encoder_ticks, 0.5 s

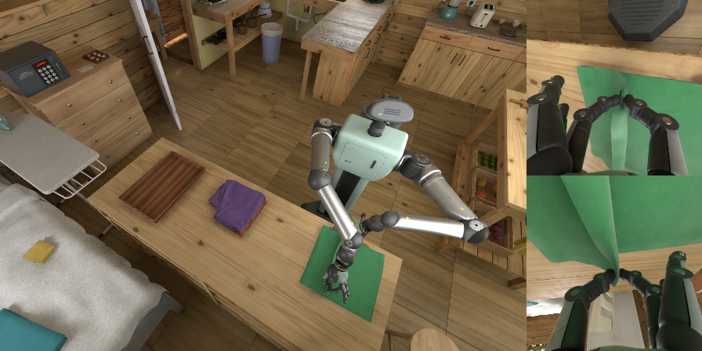R joints 96 -13 -117 55 -58 -3 73, 683 121 78, 44 6 -90, -2 100 6, 0, tips 0 -6 145, 23 85 143, 0 12 146, -23 78 145. L joints 99 48 -112 132 -53 -3 80, 382 94 78, -1 -37 -93, 1 93 -37, 1, tips 0 22 143, 23 -78 145, 0 3 144, -23 -78 145. Torso joints 724. Base. Camera 1088 -38 1312, -53 -29 -80, -50 87 2
3142,1896,722,2678,1386,2011,2874,0,0,-6,145,23,85,143,0,12,146,-23,78,145,3171,2591,774,3551,1443,2018,2958,1,0,22,143,23,-78,145,0,3,144,-23,-78,145,724,0,0,2048

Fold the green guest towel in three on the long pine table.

3073,1878,722,2630,1426,1961,2843,0,0,16,132,23,89,140,0,-21,128,-23,78,145,3102,2644,745,3522,1506,1988,2844,0,0,3,136,23,-78,145,0,27,126,-23,-78,145,723,0,0,2048
